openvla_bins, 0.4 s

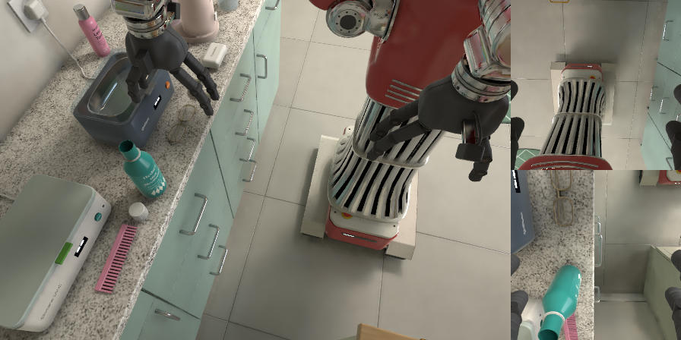R -151 -139 612, 4 49 87, 97 19 -15, 126, tips 18 -72 147, 18 72 147, -18 72 147, -18 -72 147. L 258 -24 500, 4 50 87, -96 -21 17, 126, tips 18 74 147, 18 -74 147, -18 -74 147, -18 74 147. Camera 661, -4 -50 -87

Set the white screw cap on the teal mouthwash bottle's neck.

130 139 121 126 100 79 202 128 137 128 128 117 128 128 117 128 128 139 128 128 128 128 128 128 128 255 128 128 128 128 128 128 128 128 128 128 128 128
